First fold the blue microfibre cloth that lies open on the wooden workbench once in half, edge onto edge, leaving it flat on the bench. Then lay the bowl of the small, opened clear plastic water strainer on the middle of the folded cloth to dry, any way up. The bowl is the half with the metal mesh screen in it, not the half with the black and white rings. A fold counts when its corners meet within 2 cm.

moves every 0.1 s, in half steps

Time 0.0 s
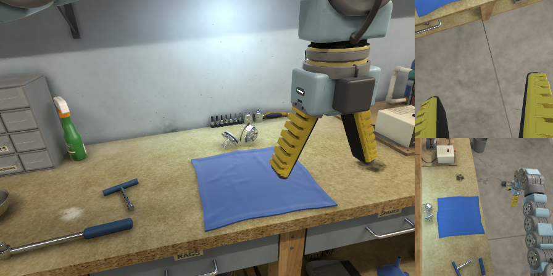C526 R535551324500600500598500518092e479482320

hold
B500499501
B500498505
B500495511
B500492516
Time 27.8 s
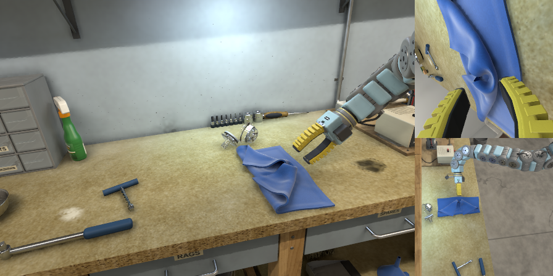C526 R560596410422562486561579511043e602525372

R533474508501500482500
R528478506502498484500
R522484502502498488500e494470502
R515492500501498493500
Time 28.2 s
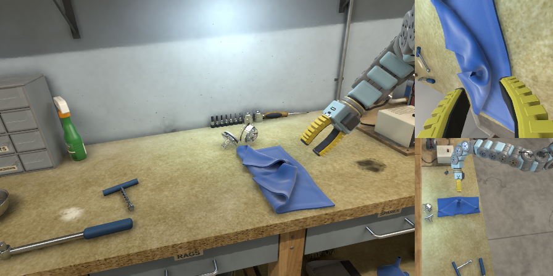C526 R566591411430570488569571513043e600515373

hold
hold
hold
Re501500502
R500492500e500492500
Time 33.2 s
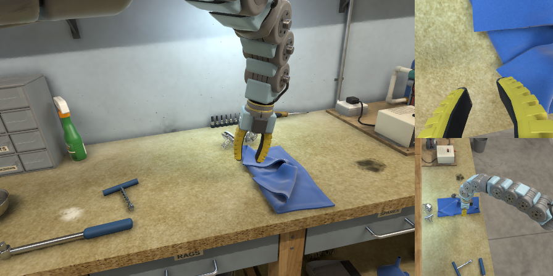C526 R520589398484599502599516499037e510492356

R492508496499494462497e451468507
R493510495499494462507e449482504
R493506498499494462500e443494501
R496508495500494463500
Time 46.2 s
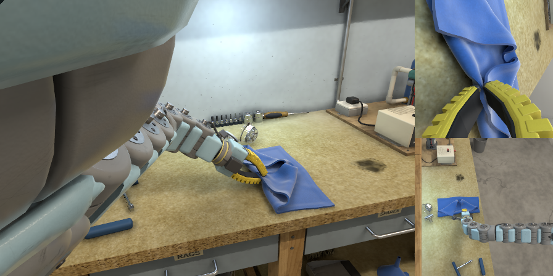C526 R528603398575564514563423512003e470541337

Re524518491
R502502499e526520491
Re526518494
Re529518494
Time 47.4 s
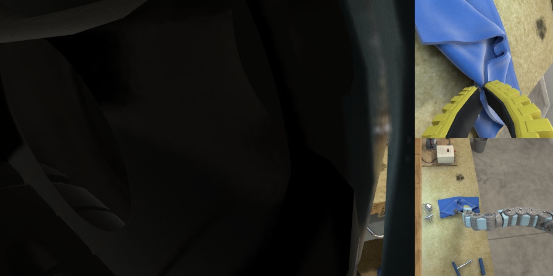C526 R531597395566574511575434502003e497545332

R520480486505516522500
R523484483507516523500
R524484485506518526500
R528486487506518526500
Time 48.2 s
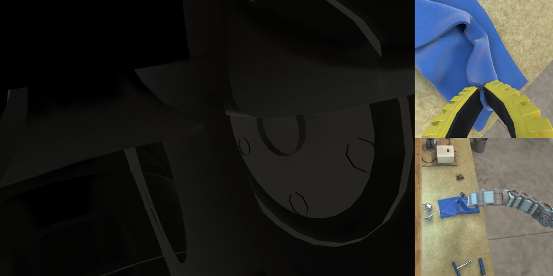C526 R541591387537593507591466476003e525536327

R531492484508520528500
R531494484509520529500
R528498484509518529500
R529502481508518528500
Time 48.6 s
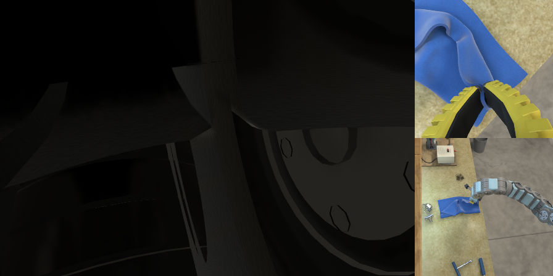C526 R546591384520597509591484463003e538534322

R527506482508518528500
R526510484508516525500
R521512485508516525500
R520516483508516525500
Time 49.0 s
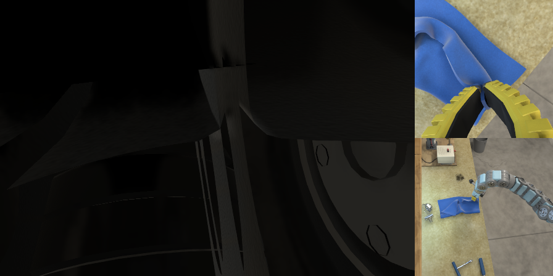C526 R552593380501599514586506449003e549535315

R520518483507514523500
R517518486507512520500
R517516489507512518500
R517514486506512516500
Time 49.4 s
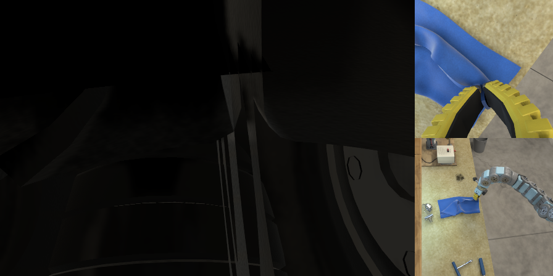C526 R556597377488597519579521442003e555538309

R514514488504510515500
R514512491503508513500
R507506496
R503502497501502502500
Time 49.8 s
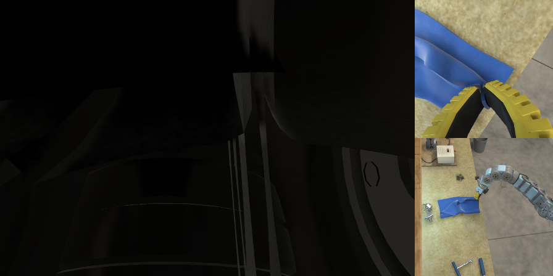C526 R558599375481596521574528439003e558540306

hold
hold
hold
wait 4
R502504499504498507500
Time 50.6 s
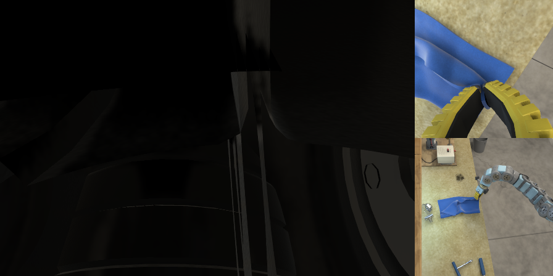C526 R558599375481596522574528439003e558540305

R505508496507496512500
R508510494510496515500
R506510495513494518500
R509512492514494520500
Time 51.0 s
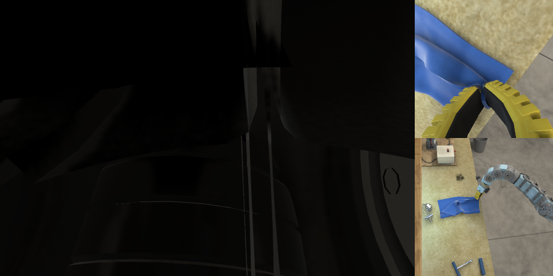C526 R559601374472592526572539443003e562544302

R511512491514494522500
R509512489514494522500
R509512492514494522500
R508514491512496521500
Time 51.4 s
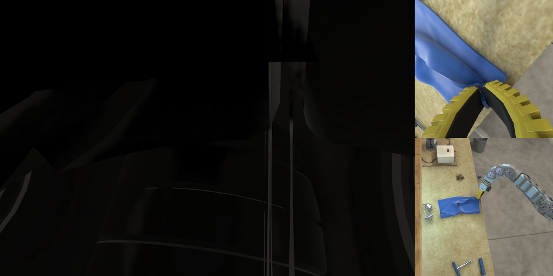C526 R561604372453581535566558452003e566550299

R511510491513496518500e510508497
R506508492511496517500
R503506495509496514500
R502504496
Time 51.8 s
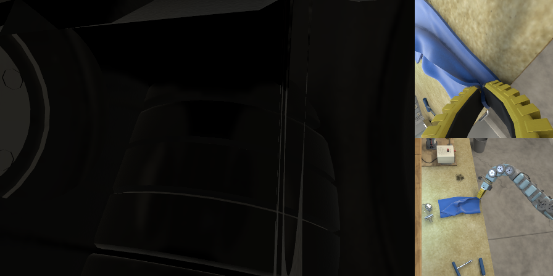C526 R563606370442571540559570460003e568552299

hold
hold
hold
R497498500500500500509
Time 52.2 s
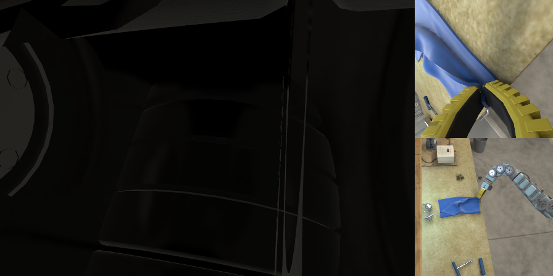C526 R563606370442571540559570460003e568552299

R496496501500500500521
R497494503e495490504
R498492501498500501504
R503488497
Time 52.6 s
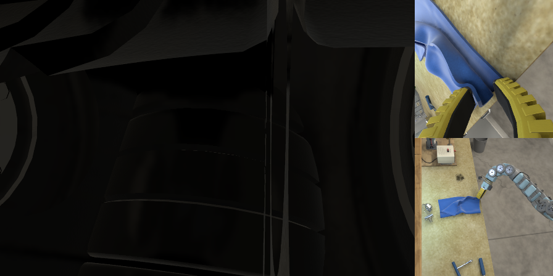C526 R563604370442571539558570460029e568550299

R510484494500500500500
R515478490
R520470486
R524462485496496493500
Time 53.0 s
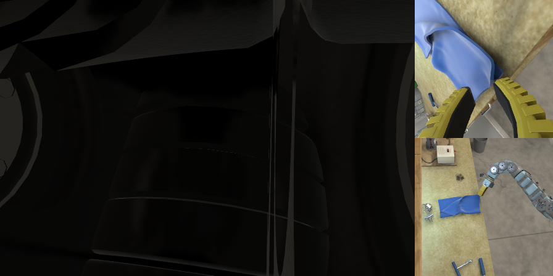C526 R566599368442571540559570460029e570547297

R526458484491492486500
R517458489490488485500
R511462491489488483500e507468515
R505476496494492490500
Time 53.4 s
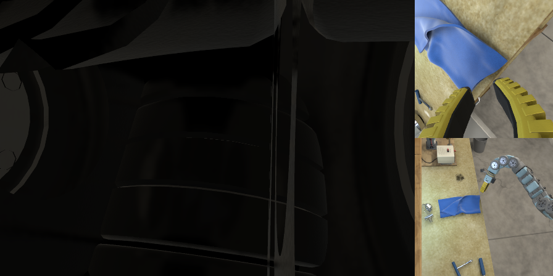C526 R570591365448580531569560460029e571539298

R502492499497496497500
R502500499
hold
R498500501
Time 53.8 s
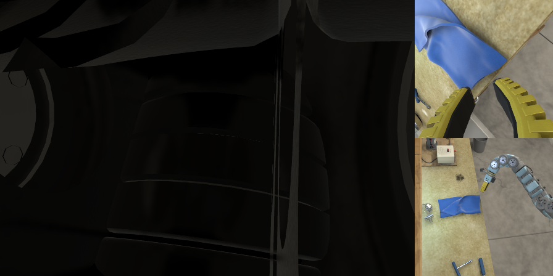C526 R570590365449581529571559460029e572538299

R491498505499496496500
R485494510498494491500
R480494514495494488500
R477492517495492488500
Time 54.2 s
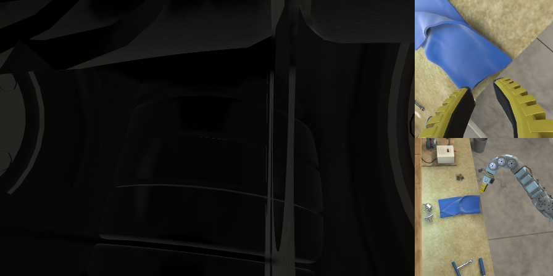C526 R567589368454585525576552462029e570537301

R474490516495492488500
R474490516496492485500
R471492519494492484500
R471492522494490484500
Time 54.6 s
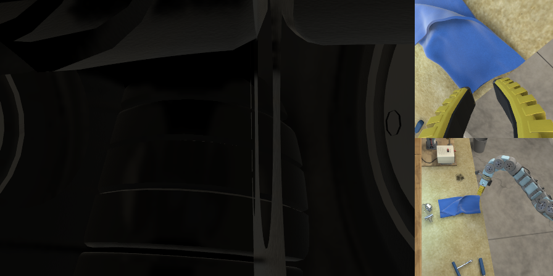C526 R561587371462591519584542465029e566535306

R471492522493490482500
R473492520493490482500
R470492523495488481500
R468490524493488480500
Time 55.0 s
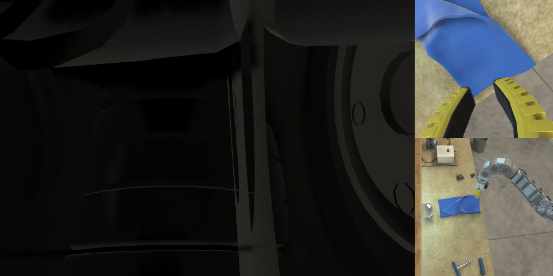C526 R554585376474596511592528471029e559532313

R467492526493490480500
R467496526493488480500
R465498524490488479500
R464498525492488478500e440486543
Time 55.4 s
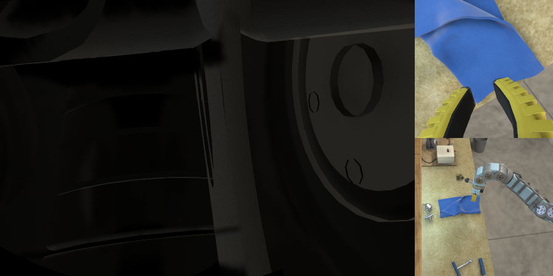C526 R547584382489599504597511478029e549529323

R462500524493488477500
R464502522493488477500e432488537
R467502526496486477500
R467500526499486474500
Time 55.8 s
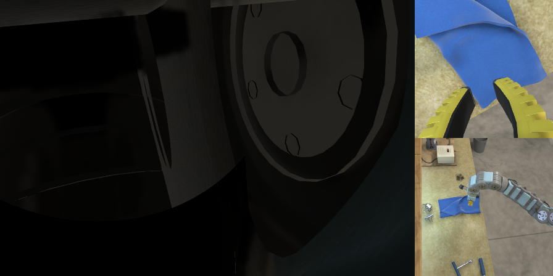C526 R539584388506600500599494488029e535527331

R469500526499488474500
R466500528501488476500
R466502528502488475500
R468506527501488473500
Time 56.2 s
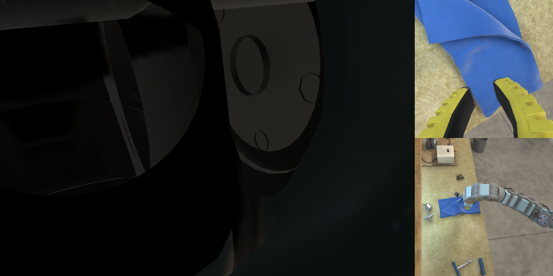C526 R532584394525597502597475497029e521529336

R465506527501488476500
R467506526501488476500
R471510522501488476500
R471512522501490476500
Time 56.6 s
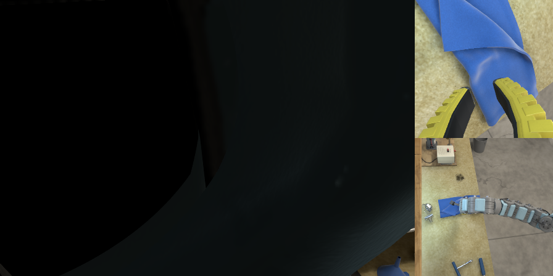C526 R526586399539592504592461504029e506532340

R472510523502490477500
R470510523502488477500
R473512520502488477500
R473510520502490480500
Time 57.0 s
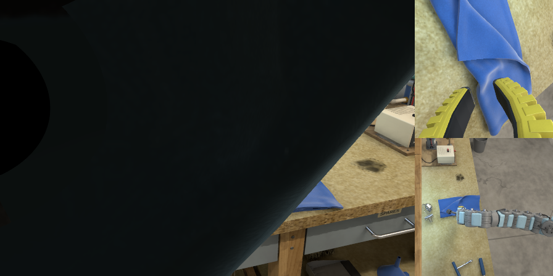C526 R520588404553584508583446511029e490536342

R477510519502492480500
R477512517503494479500
R477518517505496481500
R483524514503500482500
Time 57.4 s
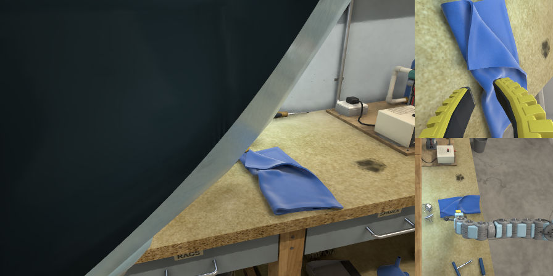C526 R515592408566574512573433514029e475539343

R485528513504500483500
R483526511504498483500
R488528507503498485500
R486524509504500489500
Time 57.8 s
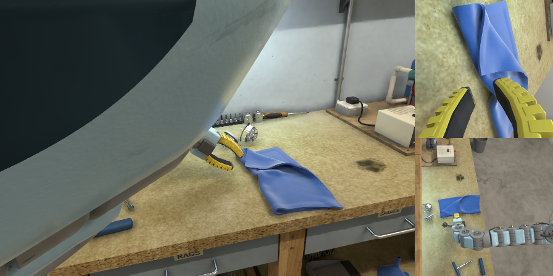C526 R511598410574566513564424513029e463541346

R494514508
hold
R502502499500500500500
hold
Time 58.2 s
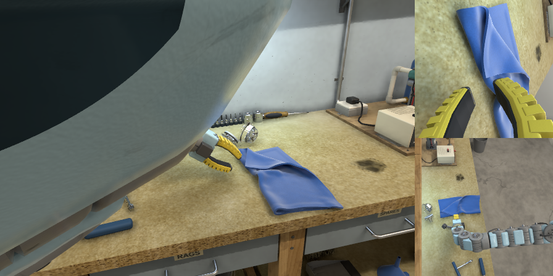C526 R511599411575564514563423512029e461542347

hold
R497500500 B499500499
R492500499500498500500 B498500498
R486500499 B498501496
R481500496500498500500 B497501494
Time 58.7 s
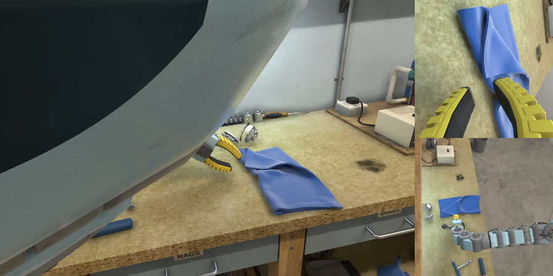C526 R511599411575564514563423512029e462542346

R473500496500496500500 B496500492
R470500499500496500500 B495501490
R465500496500496500500 B494501488
R461500495500494500500 B494501487
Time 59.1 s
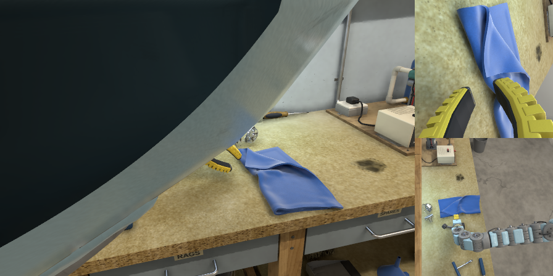C526 R510599411575564514563423512029e464544346

R456500494500494500500 B493501486
R451502491500494500500 B492501484
R446498496500494500500 B491501483
R444502491500492500500 B491501482
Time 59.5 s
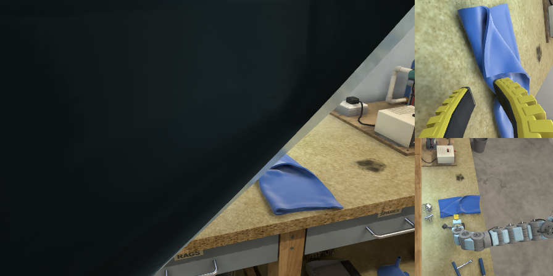C526 R510599411575564515563423512029e467546346

R441500491500492500500 B490501480
R439504485499492499500 B489501479
R432498491500492500500 B489501479
R430500485500492500500 B488500478
